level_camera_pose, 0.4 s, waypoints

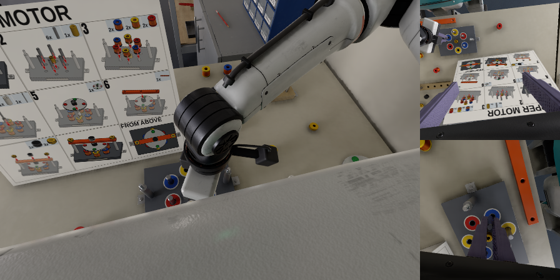R -2 437 128, 0 100 1, -29 1 -96, 10. L -261 32 206, 0 100 0, -97 0 -24, 128. Base. Head -14 60. Camera 511, 0 87 50, 100 0 0
R500609282500600501471501404010 L435508302500600500403500476128 B500500500 E500500

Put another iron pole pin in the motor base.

R499611281500600500471500404000 B499500500 E503498
